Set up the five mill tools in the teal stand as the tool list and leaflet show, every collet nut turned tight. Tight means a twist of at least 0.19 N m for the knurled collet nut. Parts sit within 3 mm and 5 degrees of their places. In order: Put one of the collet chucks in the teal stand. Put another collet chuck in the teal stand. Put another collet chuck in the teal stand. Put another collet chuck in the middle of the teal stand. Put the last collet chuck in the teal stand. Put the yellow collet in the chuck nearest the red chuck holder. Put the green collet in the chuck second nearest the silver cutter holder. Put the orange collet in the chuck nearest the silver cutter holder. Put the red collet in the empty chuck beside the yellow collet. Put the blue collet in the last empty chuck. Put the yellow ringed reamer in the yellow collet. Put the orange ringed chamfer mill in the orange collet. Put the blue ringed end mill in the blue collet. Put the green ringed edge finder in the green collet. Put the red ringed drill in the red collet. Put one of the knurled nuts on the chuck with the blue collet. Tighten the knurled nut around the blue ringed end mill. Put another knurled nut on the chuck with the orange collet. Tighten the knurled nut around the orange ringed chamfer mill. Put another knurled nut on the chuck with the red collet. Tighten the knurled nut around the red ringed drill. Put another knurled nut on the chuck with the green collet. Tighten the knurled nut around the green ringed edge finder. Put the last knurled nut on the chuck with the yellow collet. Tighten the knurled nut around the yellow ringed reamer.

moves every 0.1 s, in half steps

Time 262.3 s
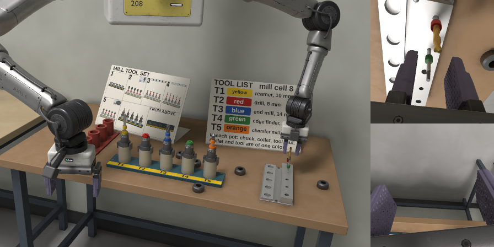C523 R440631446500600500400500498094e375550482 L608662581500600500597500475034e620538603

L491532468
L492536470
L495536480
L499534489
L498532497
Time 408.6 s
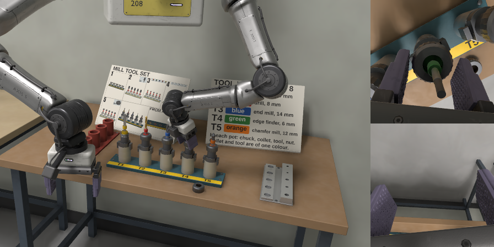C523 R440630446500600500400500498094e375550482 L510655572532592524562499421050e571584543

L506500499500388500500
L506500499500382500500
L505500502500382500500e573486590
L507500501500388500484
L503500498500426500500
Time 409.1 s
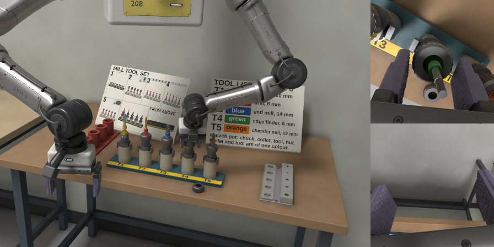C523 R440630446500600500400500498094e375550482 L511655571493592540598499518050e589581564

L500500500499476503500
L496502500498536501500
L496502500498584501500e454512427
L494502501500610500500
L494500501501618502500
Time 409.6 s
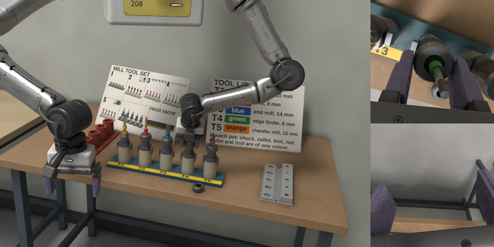C523 R440630446500600500400500498094e375550482 L511655571507592539598499483042e583582555

L496500505503620501490e420508414
L497500504502612499515
L499500503502574499508
L501500502501532502500
hold
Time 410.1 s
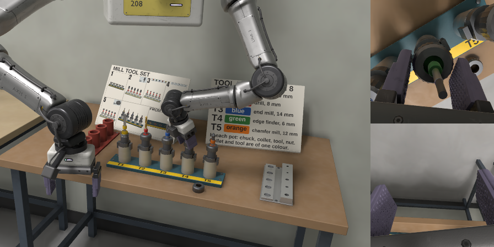C523 R440630446500600500400500498094e375550482 L510655572533591523558499419051e568584541

hold
hold
L499500498500500500500
hold
L500500500
hold
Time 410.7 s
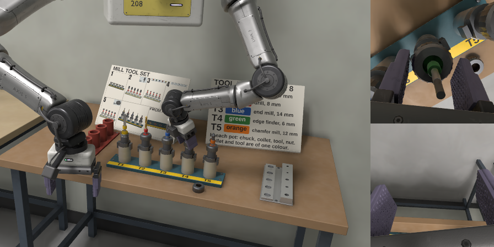C523 R440630446500600500400500498094e375550482 L510655572533592523558500418050e568584541

hold
L502500499500456500500e529498523
L503500496500410500500
L508500498500386500500
L506500499500382500500e577490585
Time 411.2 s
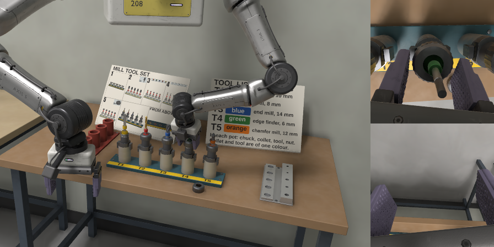C523 R440630446500600500400500498094e375550482 L510655571513592538595500468050e578583550

L507500501500382500500
L506500499500390500484
L505502502500426500500
L501502502499474503500e515494519
L495500498499536503500
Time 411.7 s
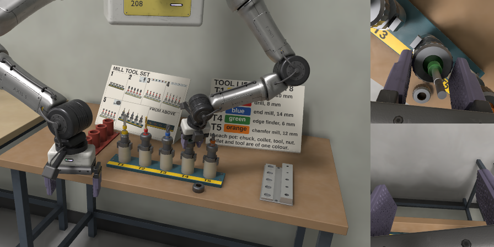C523 R440631446500600500400500498094e375550482 L511655571488592539596500528041e591580567

L495500498500586500500
L496500500500610500500e436514410
L495500503500618500500
L496500505500618500500e420508414
L497500504500610500515
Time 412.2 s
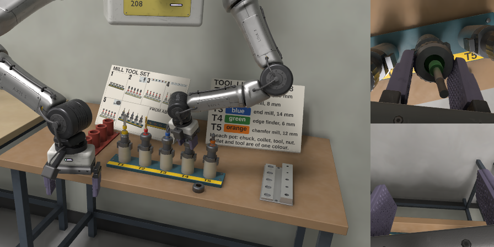C523 R440630446500600500400500498094e375550482 L510655572527592530575500434041e575583547

L499500503500572500509
L503500501500524500500
L504500500500464500500
L505500497500416500500e560496549
L505500497501388502500
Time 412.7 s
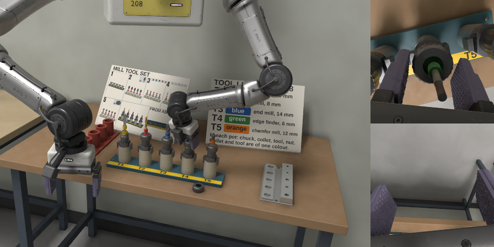C523 R440631446500600500400500498094e375550482 L510655571522592534585499448050e574584546

L505500497501382502500
L505500502500382500500e572486592
L505500502500388500484
L503500498498426501500
L502500499500474500500
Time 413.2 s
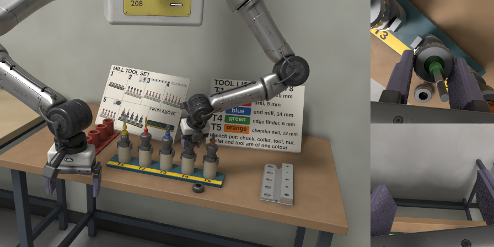C523 R440631446500600500400500498094e375550482 L511655571488592538595500530041e591580567

L498500501500536500500
L496500500500584500500e456512426
L494500501500610500490
L494500501500616500500e428510408
L495500503501618502500
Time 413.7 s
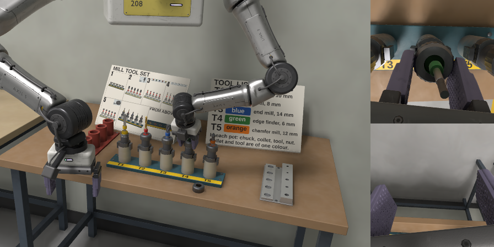C523 R440630446500600500400500498094e375550482 L510655571516592537592499461041e579583551

L497500504501610502514
L499500503500572500509
L501500502500526500500
L503500498501464502500e525496516
L502500499501414502500
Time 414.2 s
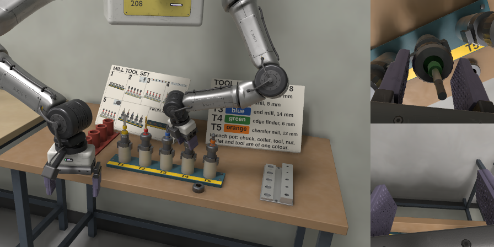C523 R440630446500600500400500498094e375550482 L510655572530592527567500426050e571584543

L505500497500388500500
L506500499500382500500e578490582
L506500499500382500500
L506500499499388503484
L505500502498426501500
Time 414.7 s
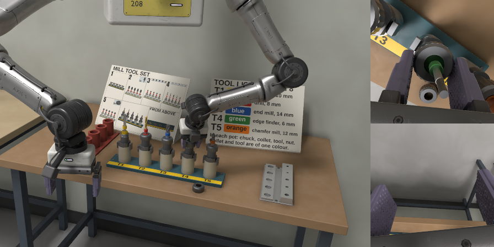C523 R440630446500600500400500498094e375550482 L511655571490592539597500526041e589581565

L503500501500474500500
L497500499500536500500e481504462
L496500500500584500500
L494500501500610500490
L495500503500618500500e427512410
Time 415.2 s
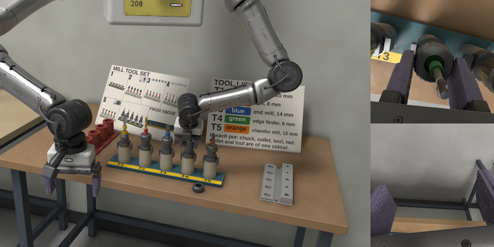C523 R440630446500600500400500498094e375550482 L510655571512592538596500471041e583583556

L495500503500618500500
L497500504500610500515
L499500503500572500509e450500452
L500500500500524500500
L503500498501462502500
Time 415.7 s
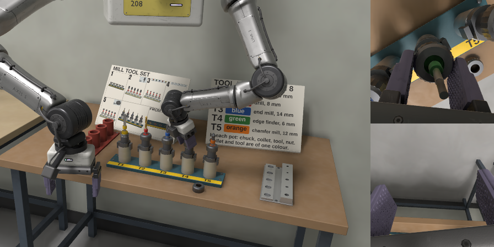C523 R440630446500600500400500498094e375550482 L510655572532592524561499421046e568584541

L505500497501414502500
L506500499500388500500e576494574
L506500499500382500500
L505500497500382500500
L507500501500390500484e564484590
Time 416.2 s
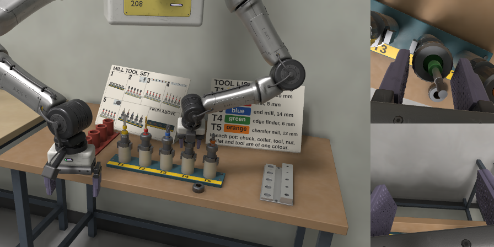C523 R440630446500600500400500498094e375550482 L511655571501591540600499498050e586582560

L504500500498426501500
L502502499498474501500
L498502501500536500500
L496502500500584500500
L494500501500610500490e437512409
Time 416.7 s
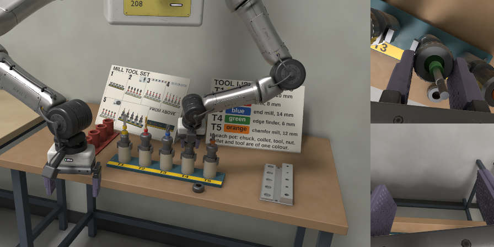C523 R440630446500600500400500498094e375550482 L511655571504592540600499492041e586582561

L495500503500616500500
L495500503500618500500
L497500504501610502515e427504427
L499500503501572502509
L500500500500524500500
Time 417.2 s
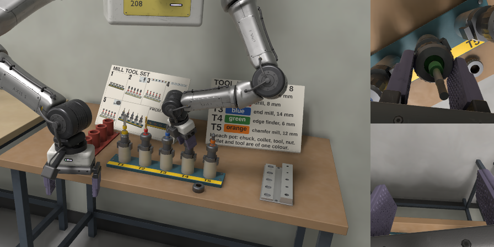C523 R440630446500600500400500498094e375550482 L510655572532592523559500419041e569584541

L503500498500462500500
L505500497500414500500
L506500499501390502500e578492573
L506500499501382502500
L505500497500380500500
